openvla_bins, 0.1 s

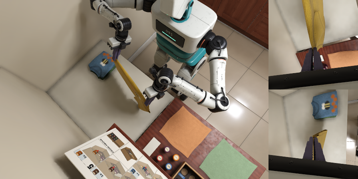R -119 -195 1184, -26 52 81, 79 -36 49, 4. L 74 76 1069, -26 52 81, 80 -36 48, 4. Base. Camera 1348, -11 -32 -94

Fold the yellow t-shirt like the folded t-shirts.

134 125 125 128 129 132 2 129 128 125 128 128 133 0 128 128 128
